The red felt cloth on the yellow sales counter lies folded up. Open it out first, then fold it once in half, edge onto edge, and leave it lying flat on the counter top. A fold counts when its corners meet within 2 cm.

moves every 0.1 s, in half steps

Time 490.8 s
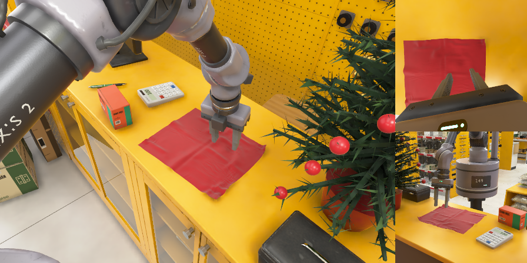C543 R524636384511598518587499451050e481517320

R447502392478460510500
R472516391480452507500
R488524400485452505500
R495524414486456503500
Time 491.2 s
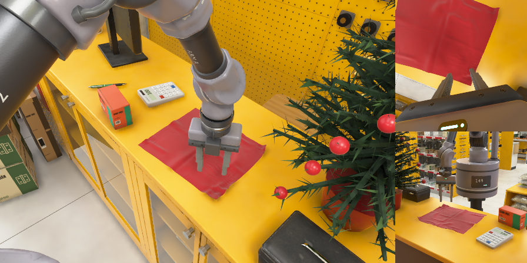C543 R514638359502600506599499486050e481509314

R497516438489468503500
R498510460493480502500
R499506480
R500502494497498500500
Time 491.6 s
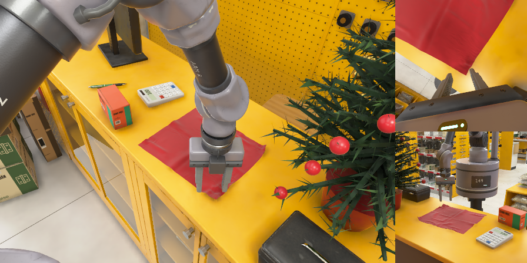C543 R513641349500600501600500503050e483508312

hold
hold
R504508498499498501500
R508518497
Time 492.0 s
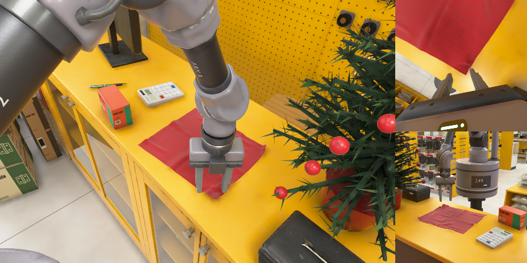C543 R513641349500600500600500503050e484509312

R514528497499496499500
R514536497499494499500
R510532498
R507522498500500500460
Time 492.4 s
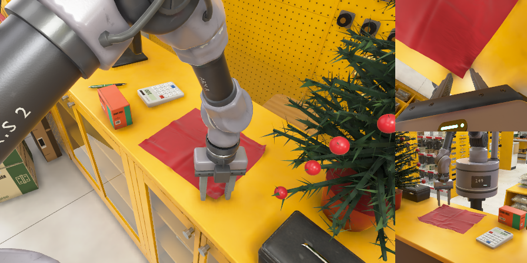C543 R516648348500600499600500507050e487515314

R503512500500500500460
R500504500500500500490
R500504500500500500490
R500504500500500500490
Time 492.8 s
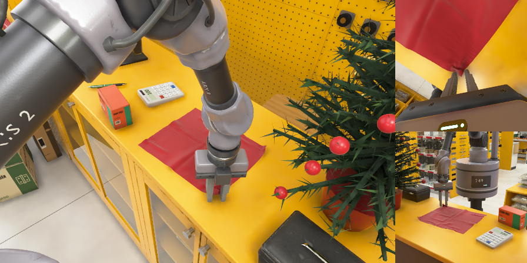C543 R517649348500600499600500507011e487515314

R499504499500500500494
R499504499500500500490
R500504500499500501490
hold
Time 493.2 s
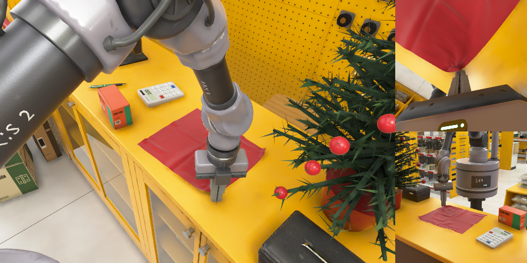C543 R516649348500600500600500507002e487515314

R499504499500500500495
hold
hold
hold
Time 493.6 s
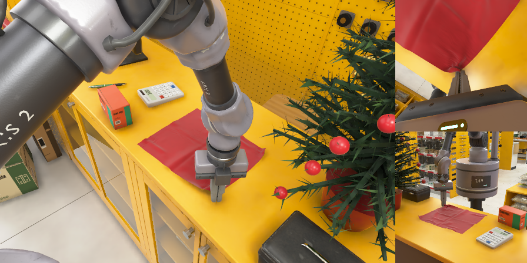C543 R516649348500600500600500507001e487515314

hold
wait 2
R497494500497498500500
R494482503
R491464510497494497500
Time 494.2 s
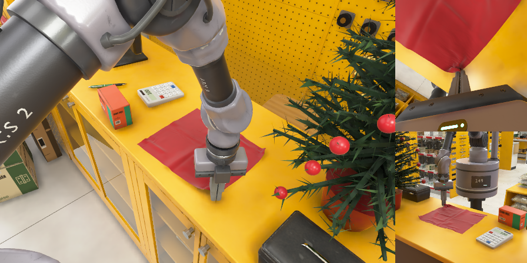C543 R516647348500600499600500507001e486514314

R485448513494486495500
R473440521490478491500
R463440531485472487500
R457448539484464482500
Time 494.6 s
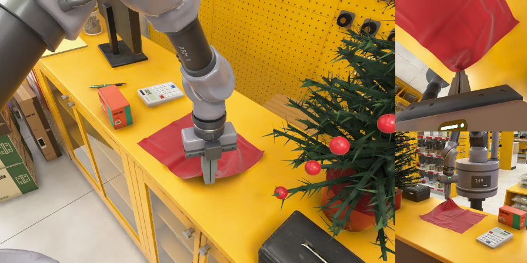C543 R510635353508599493597494523001e476506315

R452456543482460481500
R448466545481458482500
R447474549479456481500
R447482549481456480500
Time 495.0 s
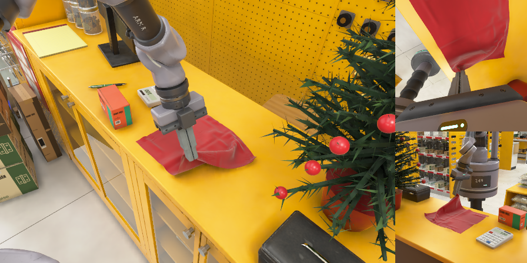C543 R499627364526595484583486555001e462505322

R446488548481456480500
R446496548481454480500
R446504548481454480500
R446512548481456480500
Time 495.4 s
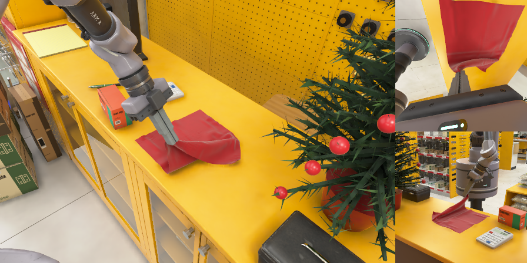C543 R487625375547587482556486581001e448511330

R447518546482456478500
R448528545483456480500
R451538545482458481500
R459542539485464484500
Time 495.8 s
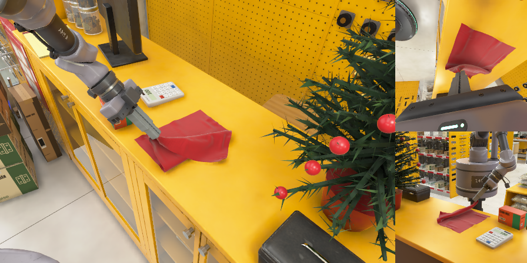C543 R476631385564576489525494597001e435523336

R467544530490472488500
R478534518494482492500
R488522510497490497500
R496512504500494500500
